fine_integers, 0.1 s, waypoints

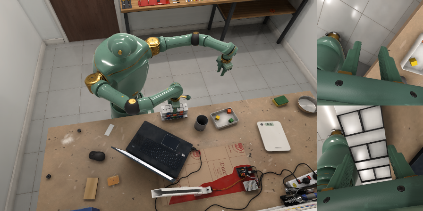R 484 84 874, 0 0 -100, 82 -57 0, 57. L 553 483 980, 0 0 -100, 95 -30 0, 31. Base. Camera 917 -483 2036, -38 37 -85, 69 72 0
48416,8367,87412,-27799,-14579,-27,5746,55286,48336,98040,-25298,-18617,21,3077,0,0,0

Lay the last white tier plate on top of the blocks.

48385,8106,86956,-27826,-14376,-84,4740,55260,48345,98114,-25295,-18624,-31,3077,-20,-27,3
